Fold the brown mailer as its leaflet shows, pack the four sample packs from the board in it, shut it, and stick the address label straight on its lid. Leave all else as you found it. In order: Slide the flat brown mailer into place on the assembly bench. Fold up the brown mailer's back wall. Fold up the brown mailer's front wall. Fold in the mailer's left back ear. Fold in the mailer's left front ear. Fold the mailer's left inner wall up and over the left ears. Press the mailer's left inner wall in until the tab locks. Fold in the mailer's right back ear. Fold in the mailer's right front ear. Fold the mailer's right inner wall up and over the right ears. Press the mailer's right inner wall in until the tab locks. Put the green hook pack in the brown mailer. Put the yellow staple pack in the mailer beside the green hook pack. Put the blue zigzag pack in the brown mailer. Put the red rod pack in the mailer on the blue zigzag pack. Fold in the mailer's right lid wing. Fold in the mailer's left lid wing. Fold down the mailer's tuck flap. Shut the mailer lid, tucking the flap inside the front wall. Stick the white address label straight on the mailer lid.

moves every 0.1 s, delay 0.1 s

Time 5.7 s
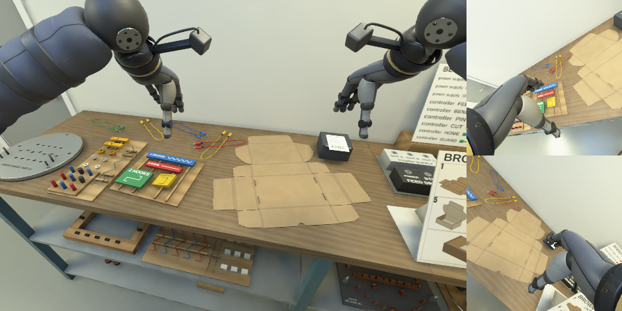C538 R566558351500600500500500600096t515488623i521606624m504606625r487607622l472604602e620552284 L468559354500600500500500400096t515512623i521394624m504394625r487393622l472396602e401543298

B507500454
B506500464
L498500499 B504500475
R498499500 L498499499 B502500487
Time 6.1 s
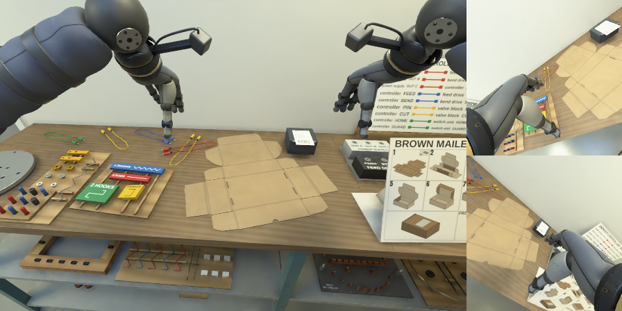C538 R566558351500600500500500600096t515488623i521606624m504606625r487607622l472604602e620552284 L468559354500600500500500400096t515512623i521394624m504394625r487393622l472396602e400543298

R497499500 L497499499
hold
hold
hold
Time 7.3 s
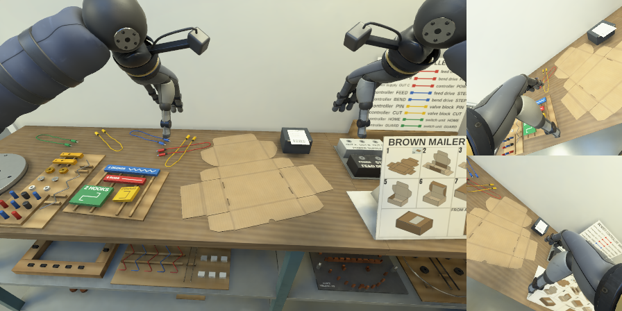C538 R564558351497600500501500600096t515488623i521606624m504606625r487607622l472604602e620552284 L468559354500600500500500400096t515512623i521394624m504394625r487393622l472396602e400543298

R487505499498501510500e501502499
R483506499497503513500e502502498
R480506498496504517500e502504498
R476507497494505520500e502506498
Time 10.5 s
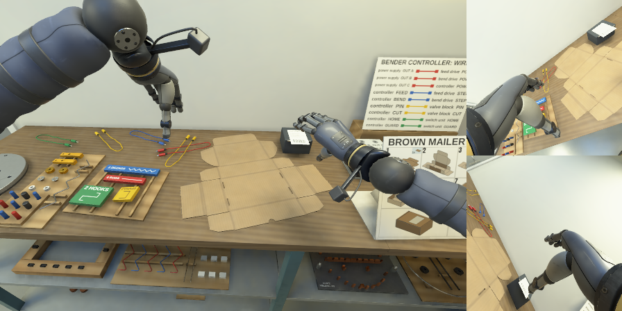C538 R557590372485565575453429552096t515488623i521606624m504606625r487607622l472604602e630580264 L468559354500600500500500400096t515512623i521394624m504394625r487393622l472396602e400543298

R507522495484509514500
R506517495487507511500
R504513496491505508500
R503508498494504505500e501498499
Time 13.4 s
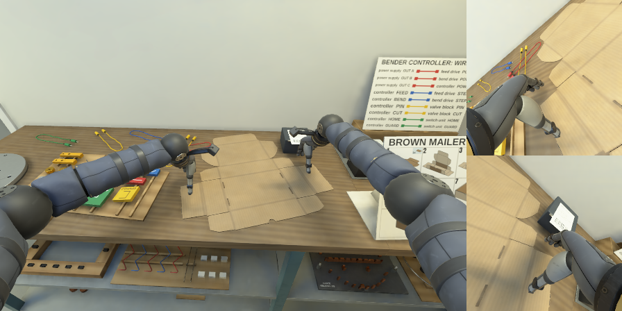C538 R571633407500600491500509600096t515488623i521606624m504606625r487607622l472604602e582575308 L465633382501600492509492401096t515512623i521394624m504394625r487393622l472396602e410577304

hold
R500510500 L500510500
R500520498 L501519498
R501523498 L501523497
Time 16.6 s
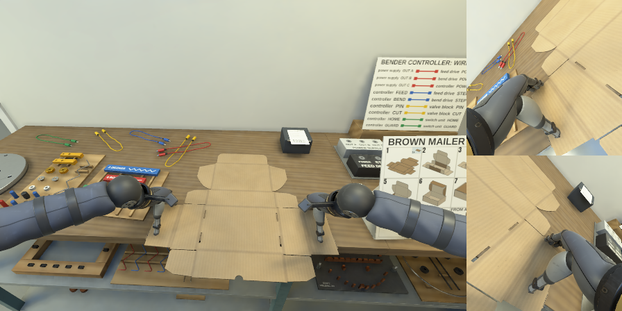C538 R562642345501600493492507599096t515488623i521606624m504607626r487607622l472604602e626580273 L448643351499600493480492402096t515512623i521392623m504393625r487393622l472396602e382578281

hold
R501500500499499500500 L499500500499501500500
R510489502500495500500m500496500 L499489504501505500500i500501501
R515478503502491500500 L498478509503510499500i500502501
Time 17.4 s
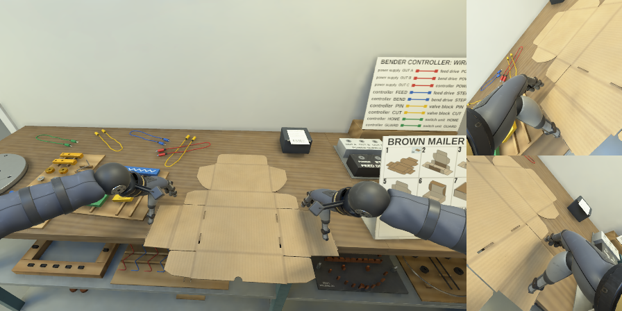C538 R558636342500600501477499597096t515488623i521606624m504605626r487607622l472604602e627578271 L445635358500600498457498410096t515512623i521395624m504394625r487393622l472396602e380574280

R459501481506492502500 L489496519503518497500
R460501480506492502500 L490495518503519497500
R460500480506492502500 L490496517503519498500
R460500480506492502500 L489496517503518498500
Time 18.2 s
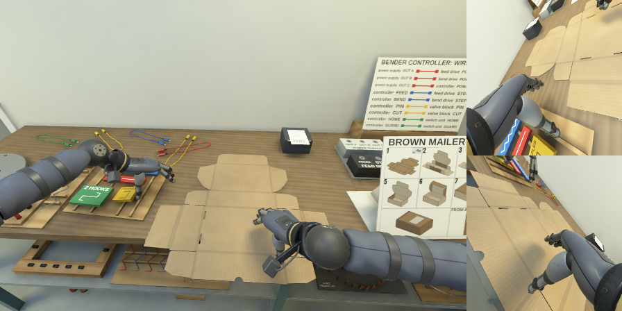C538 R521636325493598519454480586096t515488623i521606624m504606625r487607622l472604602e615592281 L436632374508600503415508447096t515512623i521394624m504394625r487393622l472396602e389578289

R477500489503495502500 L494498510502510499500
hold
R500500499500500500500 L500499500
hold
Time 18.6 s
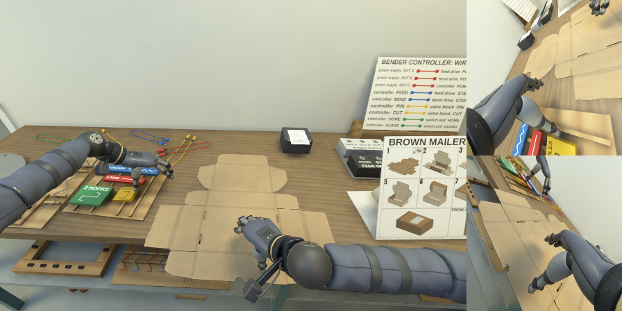C538 R512636321491597522449476583096t515488623i521606624m504606625r487607622l472604602e611596283 L434631378510599504410511458096t515512623i521394624m504394625r487393622l472396602e393579292

hold
hold
Lt517492502i501494497m500496500
Lt548461497i503482491m500483497r499493498l499498499
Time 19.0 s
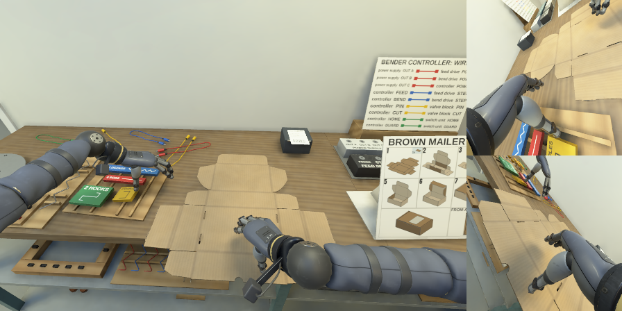C538 R513636321491597522449476583096t515488623i521606624m504606625r487607622l472604602e611596283 L434631378510599504410511458096t519511624i521393624m504393625r487393622l472396602e393579292

L500499499500501500500t559431480i505469480m500471491r498479491l496494496
Lt537412460i505469477m500463482r496474486l492488490
Lt496420455i503482484m500471481r496473481l491486488
Lt478450470l492487487
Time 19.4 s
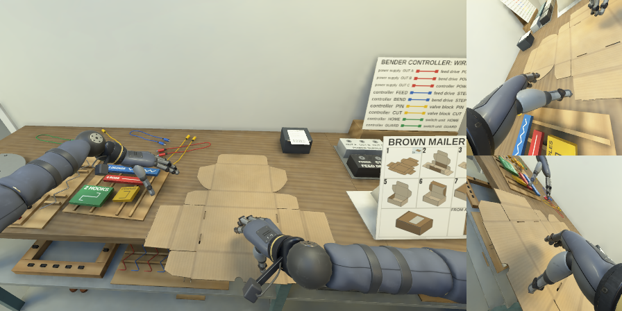C538 R513636321491597522449476583096t515488623i521606624m504606625r487607622l472604602e611596283 L434631378510599504409511459048t577419588i526360601m504353609r484365607l465386595e393579292

Lt479477487i500497496m501494493r499491491
Lt490493497i500497497r499496495
Ll499498497
Rt517508502i501507497m500503500r500501500 Lt498499500
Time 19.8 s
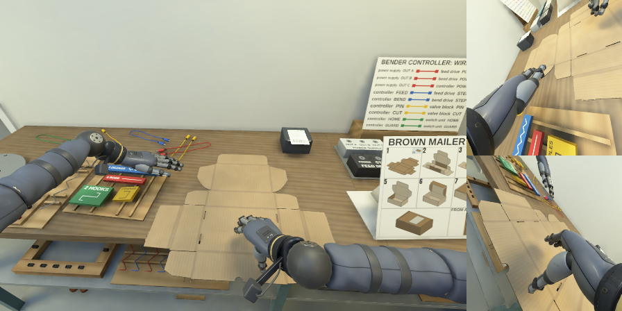C538 R513636321491597522449476583096t515488623i521606624m504606625r487607622l472604602e611596283 L434631378510599504409511459030t557397575i526356597m505347602r482356598l460379588e393579292

Rt548539497i502518491m500512497r499508497l499502499
Rt559569480i504531480m500528492r498521491l496506496
Rt537588460i505530477m500536484r497525486l492512490 L500500500
Rt495581455m501528484r496526482l491514488
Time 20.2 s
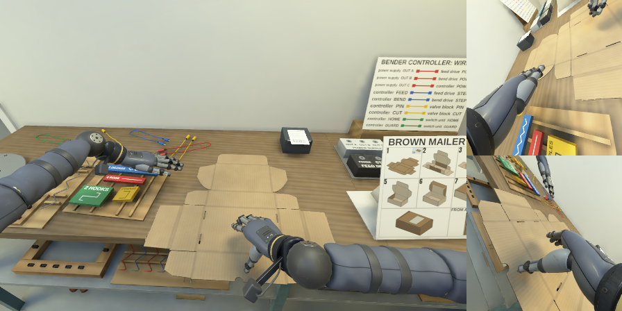C538 R513636321491597522449476583077t573537613i524630611m504628621r486622616l469608600e611596283 L434631378510599504409511459030t556396575i526356597m505347602r482355597l461380588e393579292

Ri502506493m501518485l492513487 Lt501500500
Rt479522488i500503496m500509491r498510490
Rt490507497i500503496m500505495r499504495 Lt501500500
R499503500501500500500t495502500i500503496l499502497 L500501500t499500500
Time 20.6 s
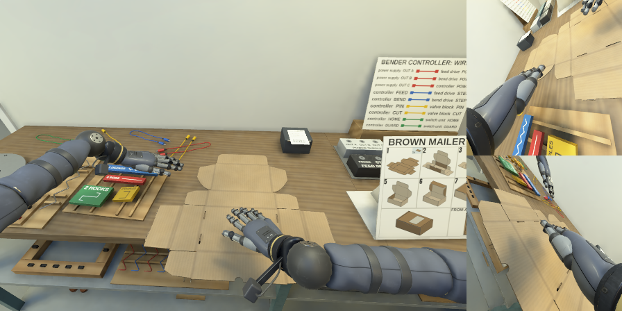C538 R513636321491597522449476583029t558603575i526640601m504653602r482644598l461621587e611596283 L434631378510599504409511459030t557397575i526356597m505347602r482355597l461380588e393579292

R497522502507501503500t498501500 L500504500501500499500
R494542503512501505500i501503496e497530479 L500508500501501498500t499500500
R494548502513500505500e495531477 L500510500501502497500
R494544501511500505500t501500499 L500510500501502497500
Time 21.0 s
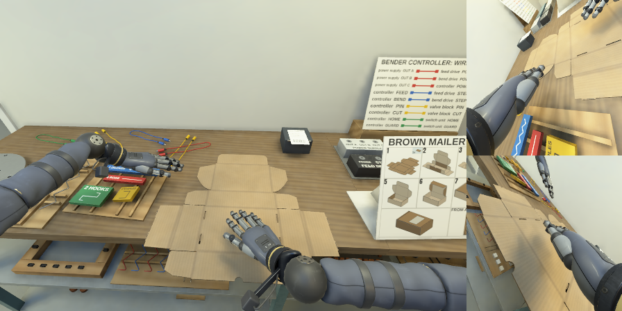C538 R511648323487593534451464580028t556604575i526640601m504654602r482645597l460621588e609606276 L434633378512599505409513460030t555396575i526356597m505347602r482355597l461380588e394581292

R496534500507500504500i500503496 L500510501501502498500
R499524500505500502500t499500500 L500510501501502498500
R500514503508500500500t499500500 L500510500501502497500
R500509505512500499500 L500510500501502497500
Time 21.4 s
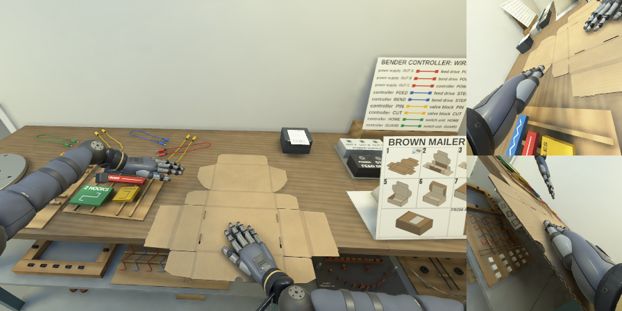C538 R509661324482588545453453575029t556604574i526643598m504653602r482645597l460621588e607614269 L434638378516599506409517463030t555396575i526356597m505347602r482355597l460379588e396584293

R501508506513500499500t499500501i501501498e495510492 L499511501501502497500
R501508506514501498500t499500501e494510493 L499511502501502497500
R501507507514501498500i502501498 L500510502501502498500
R501507508514500498500t501499501i502501497 L500510501501502498500
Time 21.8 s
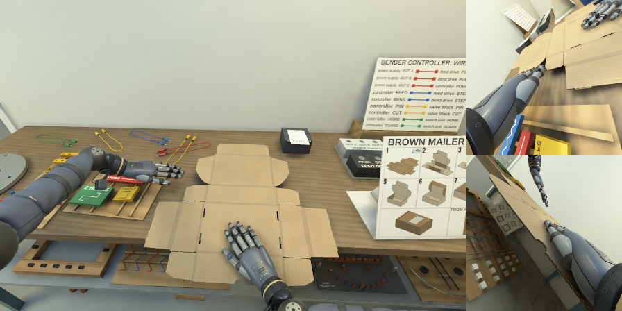C538 R509662327483575564453436561029t554605574i526643598m504653602r482645597l460621588e605618265 L434643379521597508408522467030t555396575i526356597m505347602r482355597l460379588e399587294

R502506508514500498500 L500510501501502498500
R501505508513501498500i502501497 L503510502501502498500
R501504505508501498500t501499502i502501497 L519508508500503498500
R501503503i502501497 L537507513500505499500
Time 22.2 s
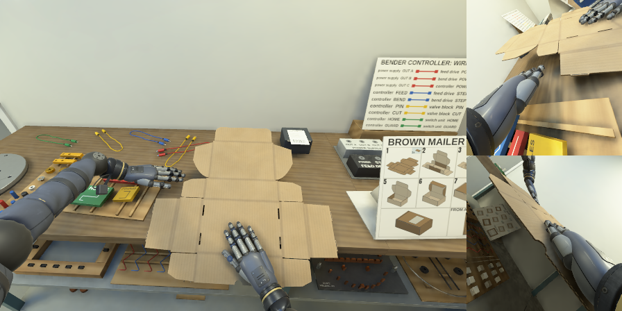C538 R510663330484562577452427549029t555604574i526644597m504654602r482645597l460621588e603621264 L438647380525597508408526471030t555396575i526356597m505347602r482355597l460379588e406589297

R501503502500500499500i502502495 L546504513500506500500
Ri503502495 L547502509500505501500
Rt501499502i502502495 L546500506500504501500e524497510
Rt501498502i502503493 L545498503500504500500e520497507
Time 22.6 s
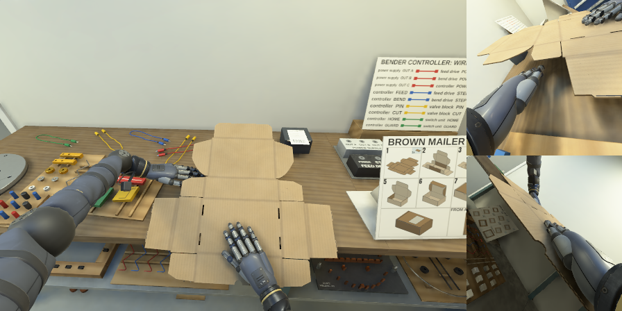C538 R509663330483561577452426548030t555604574i528645596m505654601r482645597l460621588e602621263 L456648384525597506406526477030t555396575i526356597m505347602r482355597l460379588e420589304

Rt502498502 L546497501500504500500e519499505
R501502502498500499500i499501498m500499501 L544498500500503500500e518501505
R501501499492501499500t499499502i498498503 L528499501e512500503
R501500496485501499500t502498501i498495507
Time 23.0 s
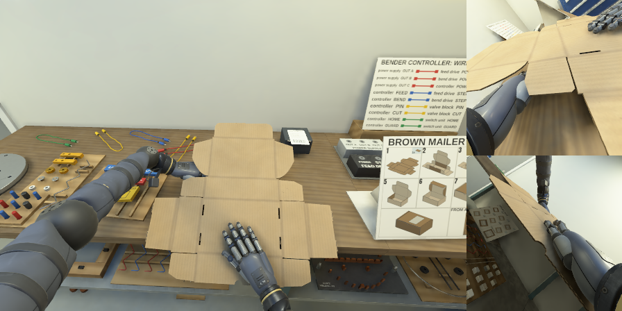C538 R509663330483563576452427550032t555604574i528647591m504654601r482645597l460621587e602621264 L475647384525597505405525482030t555396575i526356597m505347602r482355597l460379588e427589306

R501499494482501499500i499497505m500498502r500499502l500502497
R501498495482501500500i500499502r500499502e508488510 Lt501500500
R502499497481500499500t500500499i500499502m500496505l500501497
R502501500480501497500t499501499i500498503m500496505l499501497 Lt499499499
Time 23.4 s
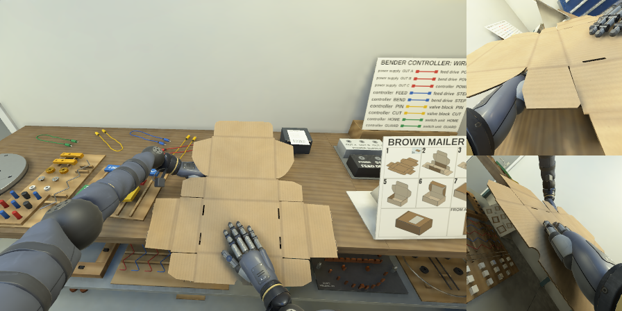C538 R509662326483578560453440565033t557602575i527645595m505656598r482647595l461622586e606616267 L476647384525597505405526482030t556396575i526356597m505347602r482355597l460379588e428589307

R503502502479501495500r500496505l499501497 Lt499499499
R504503505478501493500t499501500i499497504m500494507r500495506l499501497
R504506507478501491500t500501500i499496505r500494507l499501497 L501500502
R505508507478502491500i498495505l499501497
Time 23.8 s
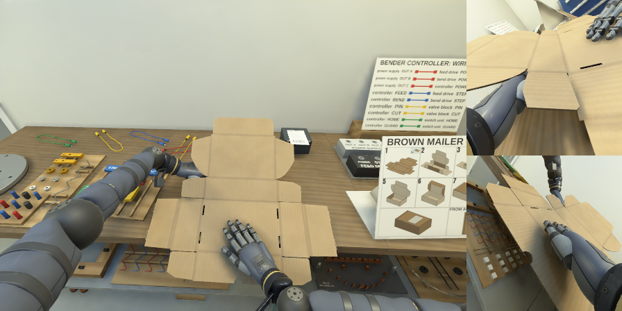C538 R509659326487590541451458576033t556604575i528646594m505658596r483648593l461623586e607611274 L475647384525597505405526482029t555395574i526356597m505347602r482355597l460379588e428589307

R505510505482502493500m499492509r499493508l499501496
R504512504t501500500i498494506m499492510l500500499 Lt502501500
Rt501500500m498492509r499494507l500500499 Lt503501500
Ri499496505m498492509r499494506l500500501
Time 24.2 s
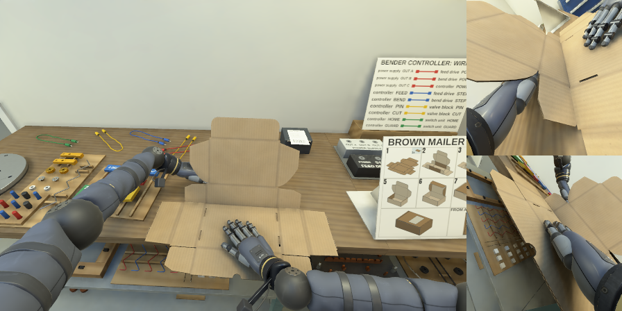C538 R510659326490595531449469580032t556604574i527646593m505656598r483646597l460623584e606609277 L476647384525597505405526482029t554395574i526356597m505347602r482355597l460379587e428589307

Rt499500500i498493508m498491511 Lt503501500
Rt500499500 L501500501500501500500t503501500
Rt499500500i498493508m499489512 L504499496500505500500t503501500
Ri499495506m499491510r499494506 L508498490500509500500t504501499
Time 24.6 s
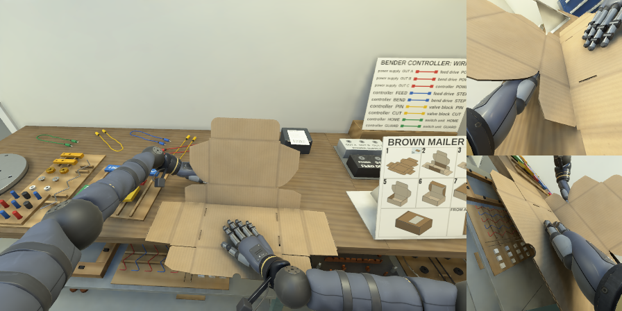C538 R510659326490595531449469580032t556604574i527645594m504656600r482644598l460623585e606608277 L476647383526597504405526485029t555396575i526356597m505347602r482355597l460379587e428589307

Ri499494507 L507499485500508500500t503501499
Rm499490510 L503501481500506500500t505501499
R503512503494503497500i498494507r499495505 L499503479500505500500
R502513505496503499500m499489511 L499505480500504500500l500500499
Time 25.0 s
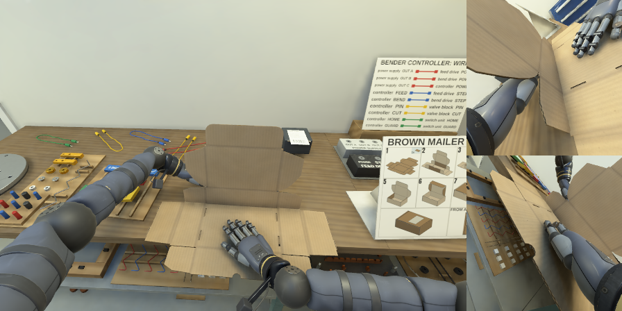C538 R510659326490595531449468580031t555604574i527645595m505655600r482644598l460623585e606609277 L478646377526596502404526493028t553395574i526356597m505347602r482355597l460378587e420591304

R502513507497504500500i498493508m499488512r499496505e495502503 L499508481501504501500
R503513508497504499500 L500511482500505500500
R503512507496504498500i498494507m498490510 L500514484500505500500t509503500l500500499
Rr499498503 L500515486500505500500
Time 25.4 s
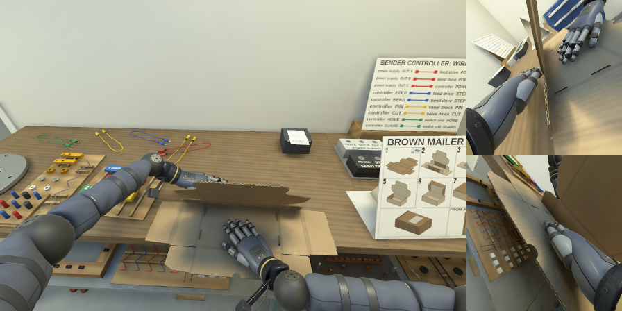C538 R509659328487592537452461579029t555604574i527643597m506652603r483642600l460623585e606611276 L478649368526597500403526499028t553395574i526356597m505347602r482355597l461381590e414594300

Rm497491509 L499512492t509504500l499496496
Rm496491509r499499500 L500508496t510505501
Rr499499501 Lt514506502
Ri498495505m496492508r499499500
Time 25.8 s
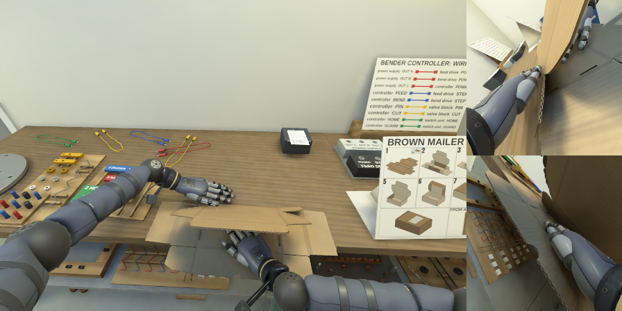C538 R509659328487592537452461579029t555604574i527643598m506652603r482642601l460623585e606611275 L478651366527596499404527500027t549394573i526356597m505347602r482355597l460378587e414595299

Rm496492508 L500507498t515507502l500500499
R505511502493501496500r500500499 L499507495501501502500t515507503e492499497
R506511500493500496500i497495505m495493507r500500498 L498507492501500502500t515508503e487499493
R505511498493500497500r500500498 L498506490502499501500t518509503l500500499
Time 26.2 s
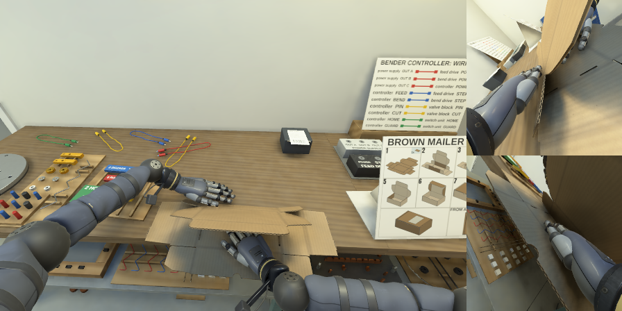C538 R509659328487592537451461578029t555604574i527643597m505653603r482643601l460623585e606610275 L477651365527596499404527499027t549394573i526356597m505347602r482355597l461380589e411594298

R505510497493500497500r500500498 L498505489502498501500l500497496
R505510497r501500497 L497500494502495502500t521509502
Ri499495506 L496494503502492502500l499496495
Rt499500500i499494506m497492508r501500497 L497492515502493501500
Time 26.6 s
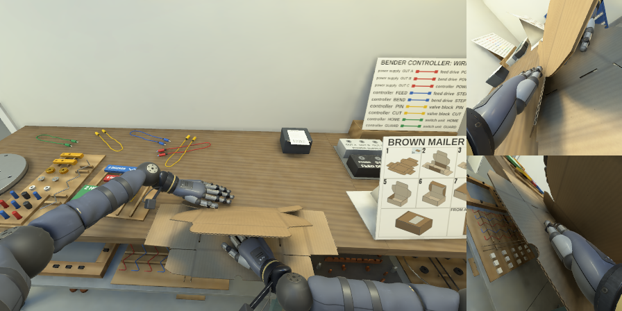C538 R509660326486592536449462577030t555604574i526644596m504654602r481644599l460623585e607610275 L476649364526596501404526490030t555396575i526356597m505347602r482355597l461380589e405594295

Ri500494507r501501497 L498493524502495501500t511507501
Ri500493507r501501500 L499497528501495501500t505503500
Rt501500501i500493508m498491509r500502500 L500503528501495500500t501501500
Rt502499501i500492508 L500510526501493500500t498499500
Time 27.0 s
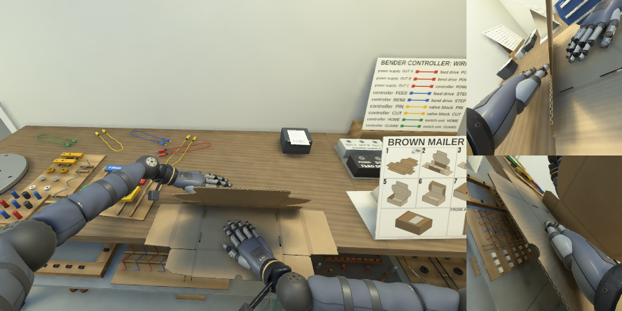C538 R509660326487592536449463578030t554604574i526645595m503654601r483645596l460623585e607610275 L476646374525597505405526481036t568403575i526356597m505347602r482355597l461379588e412592300

Rt500500501i501492508r500499502 L496513522500491501500t496498500
Rt502499500m498491510r500499502 L479510515500491501500t494496500e498498500
Ri501492509 L461504510500491501500t494496499
Ri500492509 L452500505500492501500t493496499
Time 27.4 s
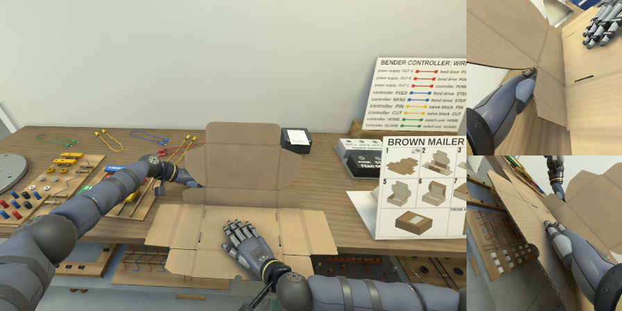C538 R509660326486592536449463578031t556604574i527644595m504654601r482645597l460623585e607610275 L466650382523597508409525468033t562399575i526356597m505347602r482355597l461379588e412592300

Rm498491509 L452499502500494501500t494497499
Rt500500501 L452499499500496501500t496498500
R504508501i500491509 L453498496500497500500
R504495501m498490509 L456493493499498500500e477492488
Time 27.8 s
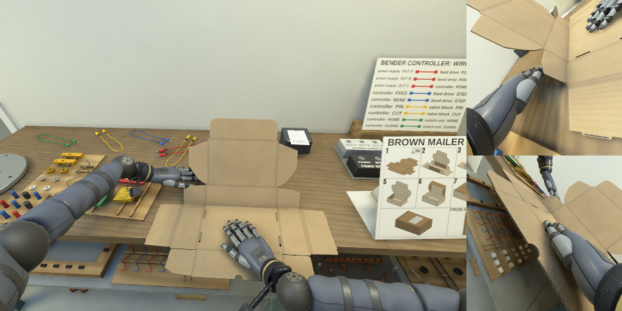C538 R509660326486592536450463578031t556604574i527644596m505654601r482645598l460623585e607610275 L448649382522597510411524461030t556396574i526356597m505347602r482355597l461379588e403592295

R504481500 L461487489498499501500
R503467491495504500500m498493507 L478476482497501502500t501500500
R502456481497506503500t500500499i500502498m500502498e505489505 L496466474495504503500
R503454476498506503500i500506494m501508493e504491505 L505461471494505503500t499500500
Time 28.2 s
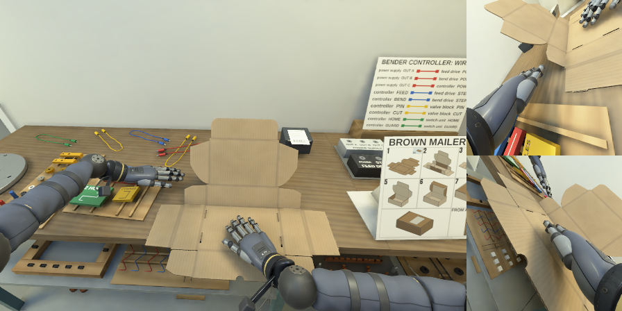C538 R511649323487594532453466582022t556604575i527636605m503645610r482645598l460623585e609605276 L435641374520598507410521461030t557396574i526356597m505347602r482355597l460379588e391585287

R503457478498506503500i500507493m502508492e501494505 L506464473494504503500t497499500
R501474487 L504479484t496499500
L501495496498501500500t499499500
R500500501500500500500 L500501501
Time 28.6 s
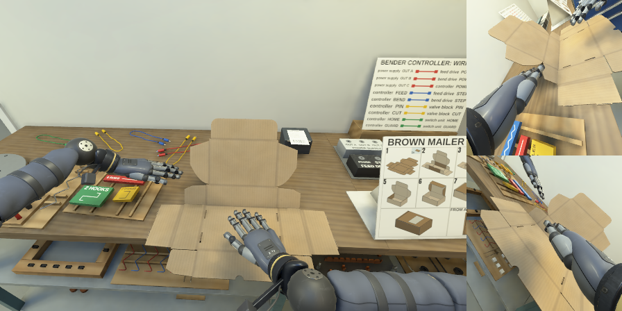C538 R511634316486594531460466585029t556604574i527643597m504653602r482645598l460623585e609604278 L436629365517599500408515464029t554395574i526356597m505347602r482355597l460379588e385580285

hold
hold
hold
hold
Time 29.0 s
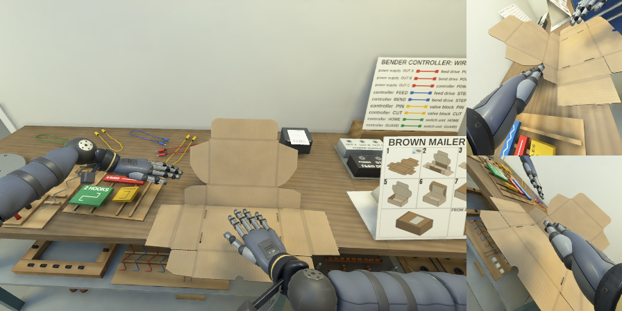C538 R511634316486594531460466585030t556603574i527643597m505653602r482645598l460623585e609604278 L436629365517599499408516464029t555396574i526356597m505347602r482355597l460379588e385580285

Lt503502501i500502501l500500499
Lt518519511i498510510m499506506r501502503
Lt522547530i497522519m499517515r502510510l501501501
Lt501575543i496529521m499534520r503518515l505505505
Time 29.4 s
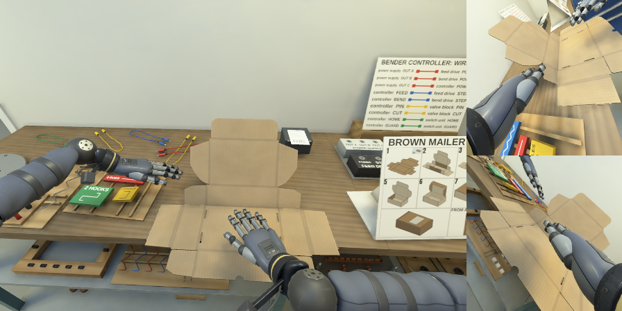C538 R511635316486594531460466585030t556603574i527643597m505653602r482645598l460623585e610604278 L436629365517599499408516464038t572414586i525367607m504354609r483358601l461381590e386580285

Lt458589540i496527517m500532515r504524517l508509508
Lt444571522m500524509r504527514l509510509
Lm500515503r502518509l505507505
Lt482519497r501511504l503505503
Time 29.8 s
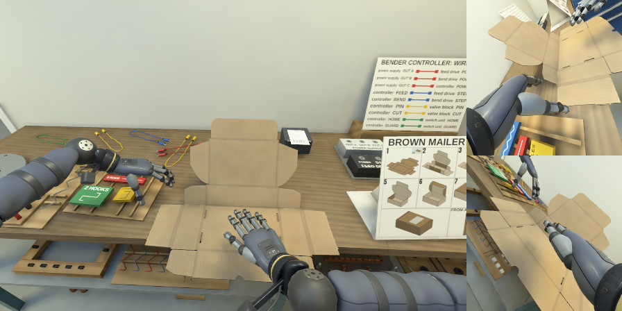C538 R511634316486594531460466585030t556603574i527643597m505653602r482645598l460623585e610604278 L436629365517599499408516464096t530500626i521393623m504387625r487387619l470392600e386580285

Lt490508498
Ll501501501
Rt503499501i500499501
Rt518481512i498491510m500494506r500498502
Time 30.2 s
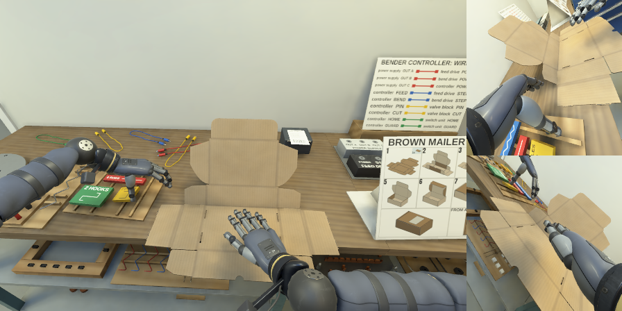C538 R511634316486594531460466585030t556603574i527643597m505653602r482645598l460623585e610604278 L436629366517599499408516464096t516512623i521394624m504394625r488393621l471395602e386580285

Rt521453530i496481518m500479516r502492508l502497504
Rt499425543i495472521m499469519r503478517l505494507
Rt456411539i496474516m499462515r504469519l509488512
Rt445429521i498481510m500474508r503474514l509488511
